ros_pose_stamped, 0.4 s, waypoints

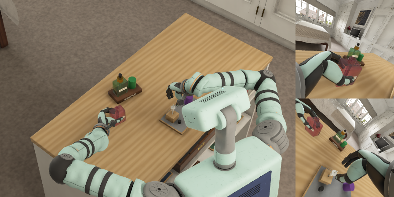R 512 -139 124, 4 0 -100, 100 5 4, 32, tips 13 17 104, 18 62 105, 3 61 105. L 607 69 67, 9 -91 -40, -100 -9 -1, 35, tips 12 -15 104, 17 -62 105, 3 -63 105. Base. Camera -473 699 1544, 55 -39 -74, -55 -83 4
right_pose: {position: {x: 0.5123, y: -0.1386, z: 0.1244}, orientation: {x: 0.688, y: 0.726, z: 0.015, w: 0.013}}
right_gripper: {position: 0.0317}
right_thumb: {thumb_x: 0.0126, thumb_y: 0.0172, thumb_z: 0.1045}
right_index: {index_x: 0.0178, index_y: 0.0616, index_z: 0.1054}
right_middle: {middle_x: 0.0035, middle_y: 0.0613, middle_z: 0.1051}
left_pose: {position: {x: 0.6070, y: 0.0687, z: 0.0670}, orientation: {x: 0.618, y: -0.565, z: 0.407, w: 0.366}}
left_gripper: {position: 0.0346}
left_thumb: {thumb_x: 0.0119, thumb_y: -0.0152, thumb_z: 0.1044}
left_index: {index_x: 0.0171, index_y: -0.0618, index_z: 0.1050}
left_middle: {middle_x: 0.0030, middle_y: -0.0629, middle_z: 0.1053}
base: {forward: 0.0000, left: 0.0000, turn_left: 0.000}

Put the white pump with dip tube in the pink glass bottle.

right_pose: {position: {x: 0.5123, y: -0.1387, z: 0.1242}, orientation: {x: 0.688, y: 0.726, z: 0.015, w: 0.014}}
right_gripper: {position: 0.0319}
right_thumb: {thumb_x: 0.0126, thumb_y: 0.0169, thumb_z: 0.1045}
right_index: {index_x: 0.0177, index_y: 0.0617, index_z: 0.1058}
right_middle: {middle_x: 0.0035, middle_y: 0.0613, middle_z: 0.1053}
left_pose: {position: {x: 0.5232, y: 0.0412, z: 0.0658}, orientation: {x: 0.595, y: -0.589, z: 0.390, w: 0.383}}
left_gripper: {position: 0.0200}
left_thumb: {thumb_x: 0.0149, thumb_y: -0.0378, thumb_z: 0.0987}
left_index: {index_x: 0.0168, index_y: -0.0473, index_z: 0.1016}
left_middle: {middle_x: 0.0035, middle_y: -0.0535, middle_z: 0.1026}
